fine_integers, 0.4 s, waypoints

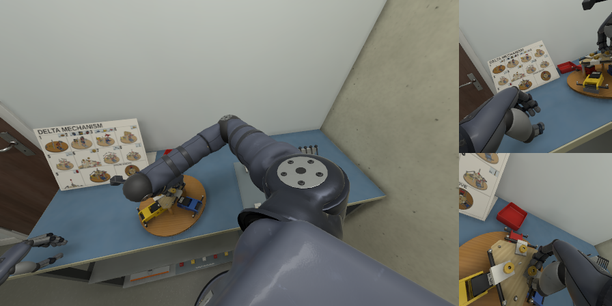R 463 -202 126, 0 -1 -100, 39 -92 1, 21, tips 14 28 124, 23 65 125, 6 64 125, -10 42 58, -22 41 52. L 613 143 101, -1 -47 -88, -68 65 -34, 20, tips 15 -30 124, 21 -64 126, 4 -64 125, -12 -65 122, -27 -67 110. Base. Head -55 46. Camera 96 -67 666, 40 -57 -72, -82 -57 0
46306,-20229,12623,30678,6268,-18,2102,1368,2849,12443,2338,6473,12526,649,6429,12502,-988,4156,5834,-2215,4059,5208,61253,14339,10090,10467,-26888,6649,1981,1511,-2957,12440,2097,-6440,12555,407,-6436,12498,-1245,-6474,12168,-2747,-6682,10959,0,0,0,-9679,7981

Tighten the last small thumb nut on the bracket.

46396,-20246,12795,27979,14203,-76,2074,1459,2864,12444,2391,6466,12524,651,6401,12500,-985,4056,6479,-2072,3836,5742,61253,14333,10091,10467,-26888,6649,1942,1509,-2965,12440,2093,-6408,12562,408,-6403,12522,-1249,-6530,12173,-2739,-6750,10955,-6,2,-3,-9673,7982
